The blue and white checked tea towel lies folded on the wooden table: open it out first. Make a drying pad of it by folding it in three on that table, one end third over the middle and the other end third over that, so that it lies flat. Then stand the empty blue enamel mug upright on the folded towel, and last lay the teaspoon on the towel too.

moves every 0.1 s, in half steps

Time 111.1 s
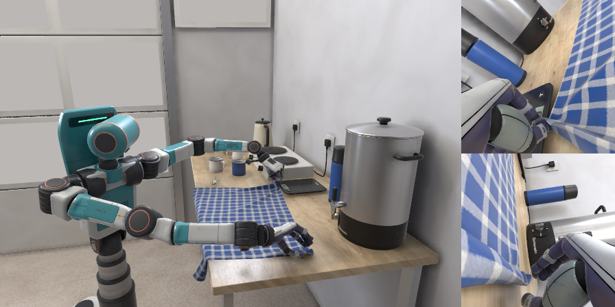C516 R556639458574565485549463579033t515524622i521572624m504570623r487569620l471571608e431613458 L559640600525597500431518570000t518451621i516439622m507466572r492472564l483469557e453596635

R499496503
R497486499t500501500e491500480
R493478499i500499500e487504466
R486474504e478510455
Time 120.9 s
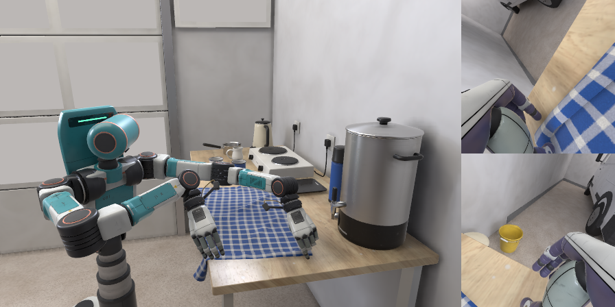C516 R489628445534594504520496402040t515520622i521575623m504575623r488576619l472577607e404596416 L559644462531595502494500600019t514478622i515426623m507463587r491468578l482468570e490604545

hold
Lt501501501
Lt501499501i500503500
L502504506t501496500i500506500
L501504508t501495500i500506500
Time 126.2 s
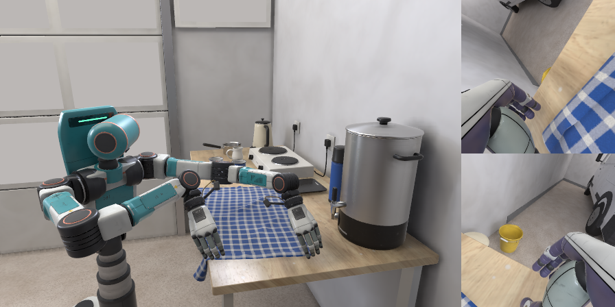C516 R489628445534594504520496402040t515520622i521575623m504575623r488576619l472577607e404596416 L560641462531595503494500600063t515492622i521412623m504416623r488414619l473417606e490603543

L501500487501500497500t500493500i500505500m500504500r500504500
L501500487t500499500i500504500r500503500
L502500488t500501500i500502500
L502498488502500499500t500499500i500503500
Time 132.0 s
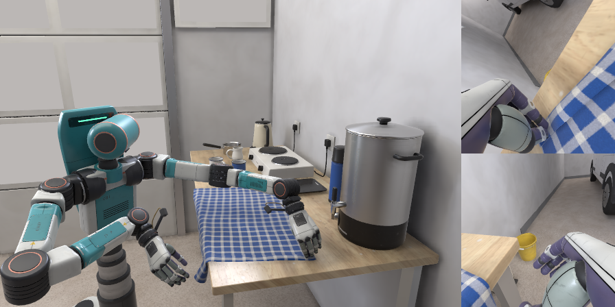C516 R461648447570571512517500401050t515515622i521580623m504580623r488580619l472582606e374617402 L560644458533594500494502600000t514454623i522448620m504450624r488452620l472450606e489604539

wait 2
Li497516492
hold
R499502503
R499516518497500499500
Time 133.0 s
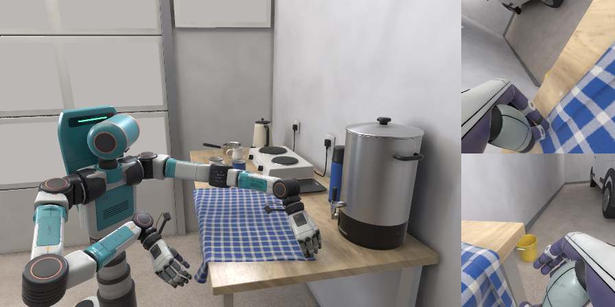C516 R462656455570571509517495402050t515515622i521580623m504580623r488580619l472582606e381623406 L560644458533594500494502600000t514452622i522449620m504450624r488452620l472450606e489604539

R519522518e528510514
R523518512e523508514
R526516509
R527514508
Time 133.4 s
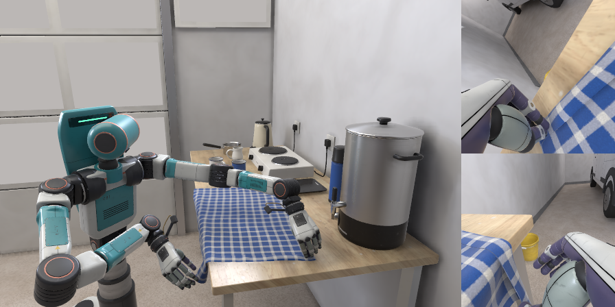C516 R467660458570571508517495402050t515515622i521580623m504580623r488580619l472582606e387626409 L560644458533594500494502600000t514452622i522449620m504450624r488452620l472450606e489604539

R525514507
R517508504
hold
R500500500
hold
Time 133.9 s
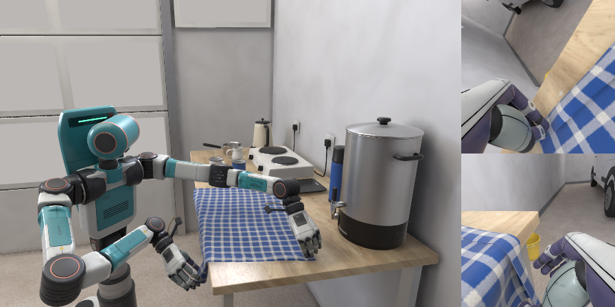C516 R470662458570571508517495402050t515515622i521580623m504580623r488580619l472582606e389627411 L560644458533594500494502600000t514452622i522449620m504450624r488452620l472450606e489604539

hold
hold
R501492497t500503500i500496500m500496500r500497500l500497501
R502488495t500505500i500494500m500494500r500495500l500495501
R502490495m500494500r500495500
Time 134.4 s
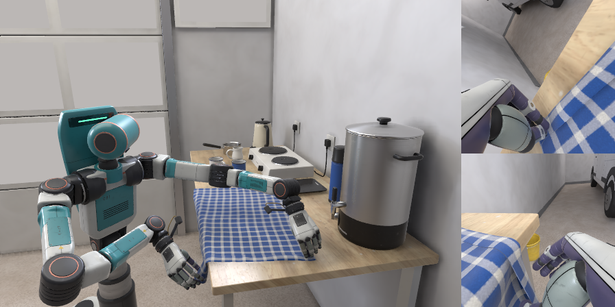C516 R471661458570571508517495402042t515518622i521575623m504576623r488577619l472579607e389626411 L560644458533594500494502600000t514452622i522449620m504450624r488452620l472450606e489604539

R502492495i500495500m500494500r500495500l501495501
R501496493i500495500m500494500r500495500l501495501
R499498494t500503500i500496500m500494500r500495500l500495500
R497500497t500504500i500495500m500494500r500495500l500496500
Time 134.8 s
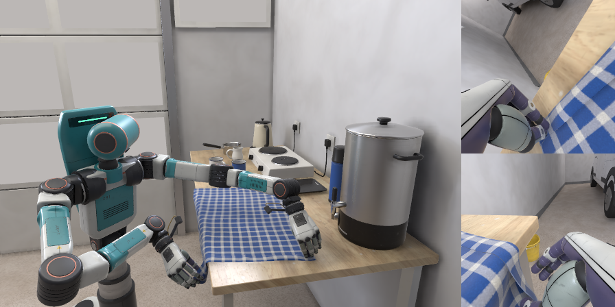C516 R471660456570571508517495402033t515521622i521570623m504568623r488571619l473572608e388626410 L560644458533594500494502600000t514452622i522449620m504450624r488452620l472450606e489604539

R494500501t500505500i500495500m500494500r500495500l500496500
R491500500t500505500i500495500m500494500r500495500l500494500
R491498500t500505500i500495500m500494500r500495500l500494500
R493500499t500505500i500495499m500494499r500495500l500495500
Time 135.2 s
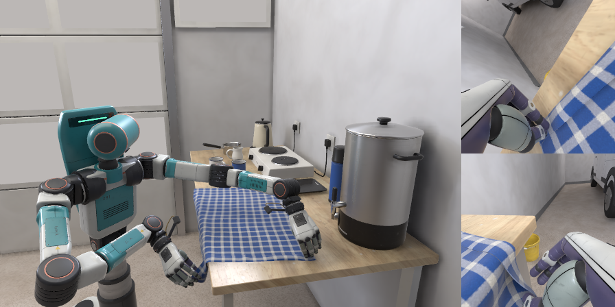C516 R469660456570571509517495402020t515527622i521563623m504561623r488564619l472566608e387626410 L560644458533594500494502600000t514452622i522449620m504450624r488452620l472450606e489604539

R492500497t500505500i500495499m500494499r500495500l500496500e497494497
R490500498t500505500m500494500r500495500l500496500
R493498499t500505500i500499500r500495500l500496500
R494500501t500505500m500496500r500495500l500496500
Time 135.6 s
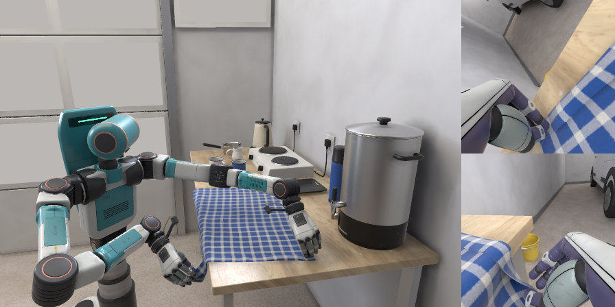C516 R467660456570571508517495402009t515533622i521560622m504554623r488558619l472561608e386625409 L560644458533594500494502600000t514452622i522449620m504450624r488452620l472450606e489604539

R496500500t500505500m500495500r500495500l500496500
Rt500505500i500498500m500495500r500495500l500495499
Rt500505500i500496499m500495500r500495500l500495499
Rt500505500i500496499r500495500
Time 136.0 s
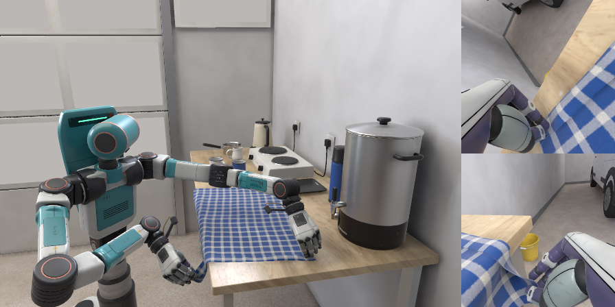C516 R467660456570571508517495402000t515538623i521557622m504549624r488552619l472555607e385625409 L560644458533594500494502600000t514452622i522449620m504450624r488452620l472450606e489604539

Rt500506500i500496499r500495500l500499500
Rt500507499
Rt500508499i500497499
Rt500503499i500496499
Rl500497499
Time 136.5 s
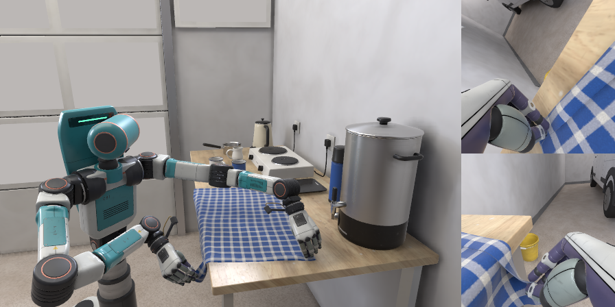C516 R467660456570571508517495402000t516540624i521555621m504550625r488548619l472554607e385625409 L560644458533594500494502600000t514452622i522449620m504450624r488452620l472450606e489604539

Ri500497499l500496499
Ri500495498
R497494499499500503500t500506497i499498499 L500500500t506469481i497515493m501512494r500499500
R495476493499498507500t501520491i499492497m500493496 L500492500t504486491i499503498m500499497r499494501l497491502
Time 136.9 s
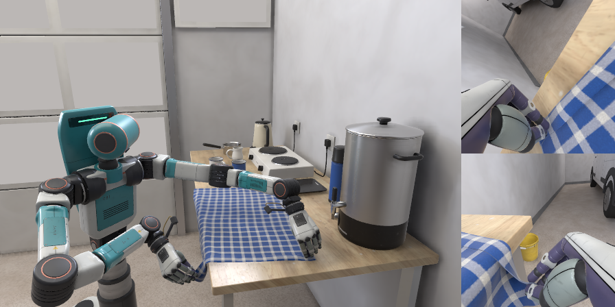C516 R467660456570571508517495402000t516539623i522553620m504550624r488548619l472550606e386625409 L561644458533594500494502600000t513452622i522449620m503450624r488452620l472450606e489604539

R495458489499496513500t503531484i498486494m501489494 L501484502497500499500t502515500i499484503m500479501r499479502l498480502
R494448487500496515500t505536479i498482492m502488493e501454487 L499478503t502529502i500477503m500470501r500472501l500475501e505486511
R497446488499496518500e504450489 L498476505496500500500t502528502i499477502m500474501r500479499
R499444487499492522500e502448490 L493476505t500522500i499484500m501490498r501490498l501490499
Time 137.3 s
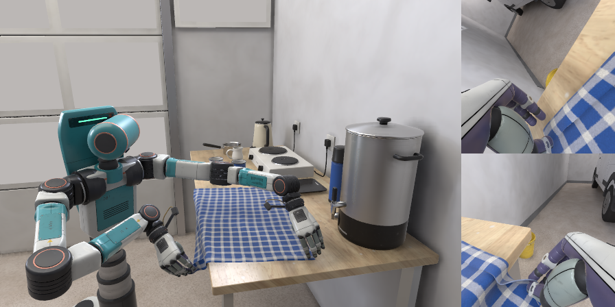C516 R466650453561579510520496402000t515543622i522554621m502548623r488548619l472550606e386616406 L561640458533594499494504600034t515474623i522427623m502423625r487426621l471426608e490602541

R502442488499488527500t505532480e503446492 L489478505496500500500m502496498r500493498l501492499
R506438489499486527500t505532480e504444494 L488478507496498500500i499497500m501499499
R509436490497486528500 L488480507496500500500r500497500
R509434492495488524500 L490484507
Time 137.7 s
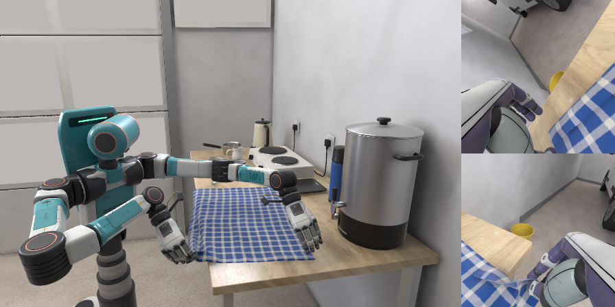C516 R466637451543590513530500405000t516544622i523554621m502548623r488547619l472550606e387604405 L558635460534594496493507600050t515484622i521420623m504420623r487420619l472418606e491601547

R510434493494488520500 L491490504498500501500
R513434494494488520500e518434512 L492490506
R515434495492488521500e514420511 L492490506498500501500
R515434495491488519500e512416517 L493490505
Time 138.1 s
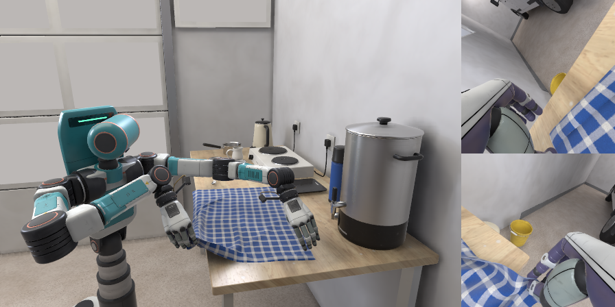C516 R468623449526596511539500408000t516544622i523554621m502548623r488547619l472550606e390590407 L556633460533594495493508599050t515485622i521420623m504420623r487420620l472418606e492601550

R513442494494490516500e507428517 L495494504498500501500
R507466497498494510500e502458510 L496496502
R502490499499498503500
hold
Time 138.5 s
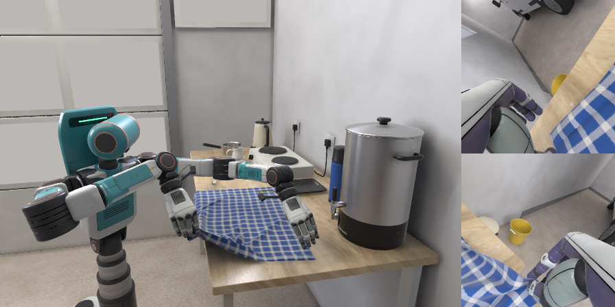C516 R470615448518598509543500410000t516544621i523554621m502548623r488547619l472550606e391580410 L556632461533594494493509599050t515485622i521420623m504420623r487420620l472418606e492601551

hold
hold
hold
hold
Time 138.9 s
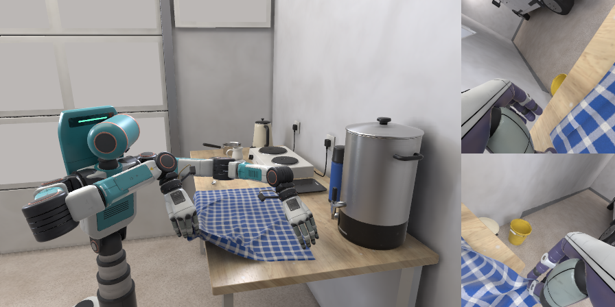C516 R470615448519598509543500410000t516544621i523554621m502548623r488547619l472550606e391580410 L556633461533594494493509599050t515485622i521420623m504420623r487420620l472418606e492601551

hold
hold
hold
hold
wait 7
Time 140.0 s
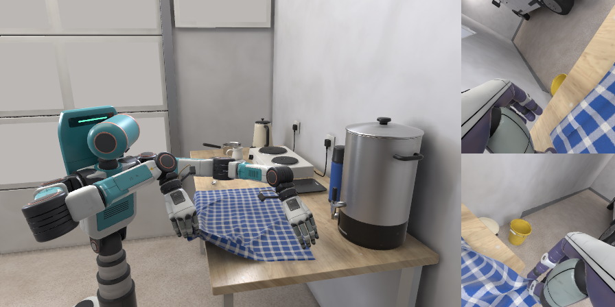C516 R470615448519598509543500410000t516544621i523554621m502548623r488547619l472550606e391580410 L556633461533594494493509599050t515485622i521420623m504420623r487420620l472418606e492601551

hold
hold
hold
hold
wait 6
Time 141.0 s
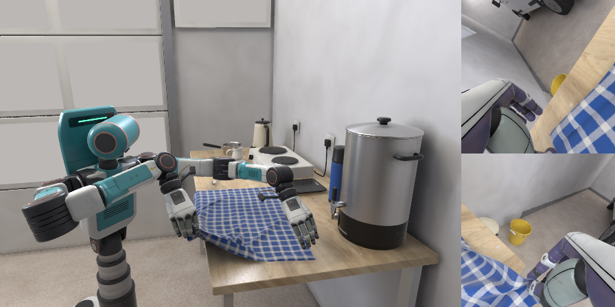C516 R470615448519598509543500410000t516544621i523554621m502548623r488547619l472550606e391580410 L556633461533594494493509599050t515485622i521420623m504420623r487420620l472418606e492601551

hold
hold
hold
hold
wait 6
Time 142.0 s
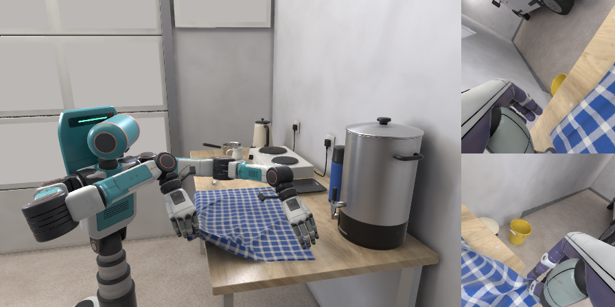C516 R470615448519598509543500410000t516544621i523554621m502548623r488547619l472550606e391580410 L556633461533594494493509599050t515485622i521420623m504420623r487420620l472418606e492601551

hold
hold
hold
hold
hold
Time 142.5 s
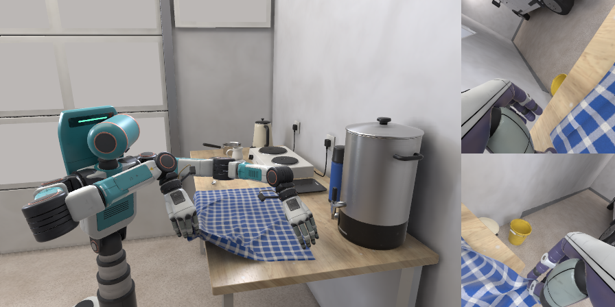C516 R470615448519598509543500410000t516544621i523554621m502548623r488547619l472550606e391580410 L556633461533594494493509599050t515485622i521420623m504420623r487420620l472418606e492601551

hold
hold
hold
hold
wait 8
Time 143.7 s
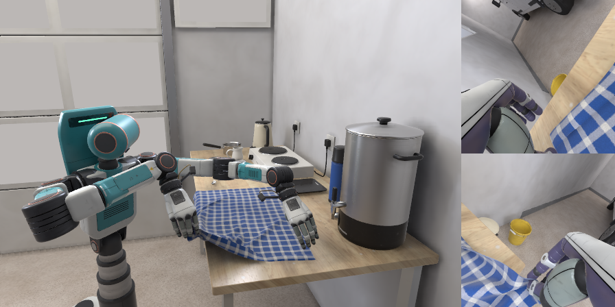C516 R470615448519598509543500410000t516544621i523554621m502548623r488547619l472550606e391580410 L556633461533594494493509599050t515485622i521420623m504420623r487420620l472418606e492601551

hold
hold
hold
hold
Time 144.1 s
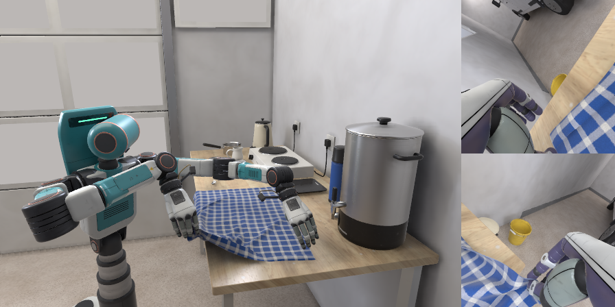C516 R470615448519598509543500410000t516544621i523554621m502548623r488547619l472550606e391580410 L556633461533594494493509599050t515485622i521420623m504420623r487420620l472418606e492601551

hold
hold
hold
hold
